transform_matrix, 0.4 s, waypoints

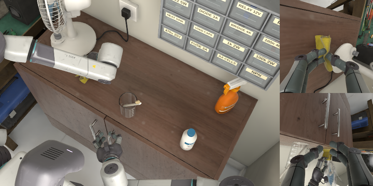R 406 110 826, 57 59 -57, -77 63 -13, 15, tips 0 -17 145, 12 15 146, -12 16 146. L 600 330 880, 3 56 -83, 5 83 56, 0, tips 0 7 143, 12 -8 144, -12 -8 145. Camera 118 -215 1950, 41 25 -88, 53 -85 1
right matrix: -0.284 -0.768 0.573 0.406 -0.511 0.627 0.587 0.110 -0.811 -0.126 -0.571 0.826; gripper: 0.015; thumb: 0.000 -0.017 0.145; index: 0.012 0.015 0.146; middle: -0.012 0.016 0.146
left matrix: -0.999 0.045 0.025 0.600 0.051 0.826 0.561 0.330 0.004 0.562 -0.827 0.880; gripper: 0.000; thumb: 0.000 0.007 0.143; index: 0.012 -0.008 0.144; middle: -0.012 -0.008 0.145

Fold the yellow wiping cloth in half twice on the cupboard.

right matrix: -0.280 -0.766 0.579 0.406 -0.513 0.629 0.584 0.110 -0.812 -0.133 -0.569 0.826; gripper: 0.016; thumb: 0.000 -0.017 0.146; index: 0.012 0.016 0.147; middle: -0.012 0.017 0.146
left matrix: -0.999 0.047 0.023 0.599 0.052 0.862 0.504 0.317 0.004 0.504 -0.863 0.870; thumb: 0.000 0.004 0.142; index: 0.012 -0.007 0.144; middle: -0.012 -0.006 0.144
